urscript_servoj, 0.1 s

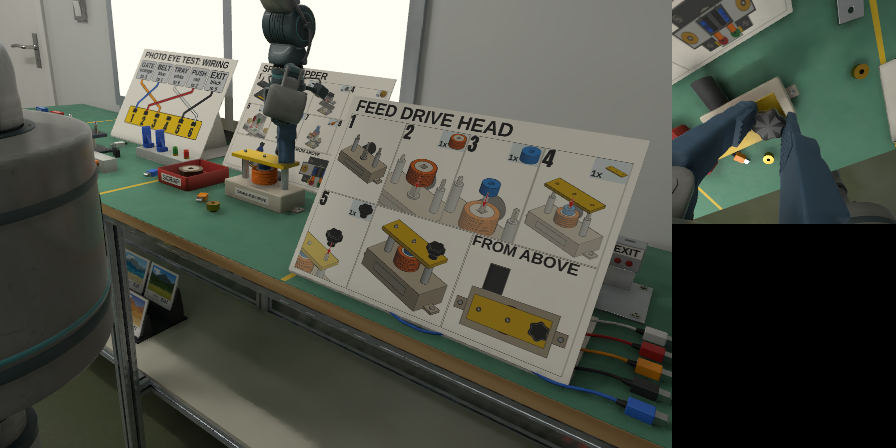R joints 0 47 100 0 32 -137, 595 2 115, 0 0 -100, -68 -73 0, 34. Torso joints 306. Base. Camera -149 -643 364, 77 53 -37, 59 -81 6
servoj([-0.0032, 0.8238, 1.7459, -0.0032, 0.5655, -2.3837])
rq_move(158)
set_torso([0.306])
set_base([0.000, 0.000, 0.0000])

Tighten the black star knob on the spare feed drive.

servoj([-0.0029, 0.8231, 1.7486, -0.0044, 0.5647, -2.3131])
rq_move(175)
set_base([0.000, 0.000, 0.0002])
